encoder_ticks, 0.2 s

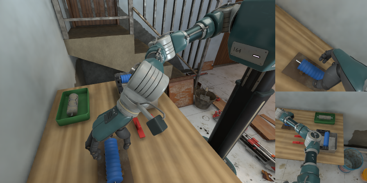R joints 72 -1 -75 64 34 -78 64, 660 149 92, 0 0 -100, 100 -1 0, 62, tips 15 8 125, 24 85 126, 6 85 125, -10 40 66, -22 39 59. Torso joints 715. Camera 646 364 432, -23 -79 -57, -96 29 -1
2866,2034,1199,2778,2431,1158,2779,62,15,8,125,24,85,126,6,85,125,-10,40,66,-22,39,59,715

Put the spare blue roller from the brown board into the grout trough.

2863,2033,1198,2774,2430,1164,2778,61,15,10,125,24,85,126,6,84,125,-10,40,66,-21,39,60,715
